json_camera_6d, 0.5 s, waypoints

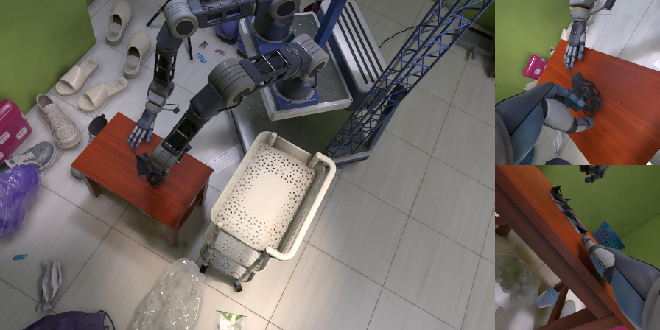R -416 -116 1677, -27 64 72, -39 61 -69, 24, tips 46 87 62, 23 120 82, 4 128 86, -14 121 82. L -303 19 1472, 11 60 80, 76 46 -45, 23, tips 13 -21 105, 18 -57 106, 3 -57 106, -11 -79 104. Camera 1842, 16 -40 -90
{"right": {"position": [-0.416, -0.116, 1.677], "rotation": [0.881, 0.465, -0.087, -0.390, 0.609, -0.691], "gripper": 0.024, "thumb": [0.046, 0.087, 0.062], "index": [0.023, 0.120, 0.082], "middle": [0.004, 0.128, 0.086], "ring": [-0.014, 0.121, 0.082]}, "left": {"position": [-0.303, 0.019, 1.472], "rotation": [0.636, -0.658, 0.403, 0.764, 0.461, -0.452], "gripper": 0.023, "thumb": [0.013, -0.021, 0.105], "index": [0.018, -0.057, 0.106], "middle": [0.003, -0.057, 0.106], "ring": [-0.011, -0.079, 0.104]}}

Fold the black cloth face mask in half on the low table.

{"right": {"position": [-0.415, -0.115, 1.686], "rotation": [0.881, 0.464, -0.094, -0.404, 0.634, -0.659], "gripper": 0.011, "thumb": [0.046, 0.087, 0.062], "index": [0.023, 0.123, 0.077], "middle": [0.003, 0.112, 0.100], "ring": [-0.014, 0.121, 0.083]}, "left": {"position": [-0.381, 0.023, 1.456], "rotation": [0.617, -0.674, 0.405, 0.771, 0.416, -0.483], "gripper": 0.022, "thumb": [0.013, -0.021, 0.105], "index": [0.018, -0.057, 0.106], "middle": [0.003, -0.058, 0.106], "ring": [-0.011, -0.057, 0.102]}}
